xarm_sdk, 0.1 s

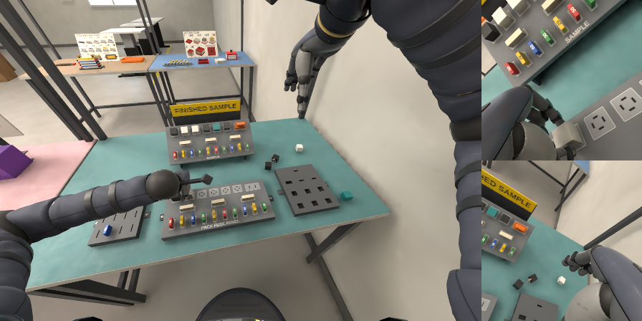R 494 -123 399, 0 0 -100, 100 0 0, 96, tips 15 -12 123, 21 106 124, 4 106 125, -13 107 122, -28 104 102. L 467 195 48, 0 2 -100, -98 -20 -1, 11, tips 15 -29 124, 15 -65 125, 7 -45 63, -10 -43 56, -22 -42 51. Base. Head 0 45. Camera 131 0 554, 71 0 -71, 0 -100 0
right.set_servo_cartesian([494.0, -123.2, 398.9, 180.0, 0.0, 90.0])
right.set_gripper_position(850)
right.move_thumb(15.0, -12.0, 123.1)
right.move_index(21.1, 105.7, 124.2)
right.move_middle(4.0, 106.2, 125.3)
right.move_ring(-12.5, 106.7, 121.6)
right.move_little(-28.2, 104.4, 102.2)
left.set_servo_cartesian([466.9, 194.9, 48.0, -179.5, 1.0, -78.7])
left.set_gripper_position(99)
left.move_thumb(14.7, -28.6, 123.6)
left.move_index(15.0, -64.8, 124.9)
left.move_middle(6.7, -44.7, 62.9)
left.move_ring(-9.8, -42.9, 55.7)
left.move_little(-21.5, -42.1, 50.5)
base.move(0.0, 0.0, 0.0)
head.move(0.1, 45.0)

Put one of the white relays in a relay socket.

right.set_servo_cartesian([494.6, -123.1, 398.2, 180.0, 0.0, 90.0])
right.move_thumb(14.9, -11.9, 123.1)
left.set_servo_cartesian([466.0, 194.9, 41.3, -179.7, 1.1, -78.7])
left.set_gripper_position(0)
left.move_thumb(18.1, -58.3, 112.0)
left.move_index(20.4, -37.0, 113.2)
left.move_middle(6.7, -44.8, 63.0)
left.move_ring(-10.2, -42.4, 56.0)
left.move_little(-21.1, -42.2, 50.5)
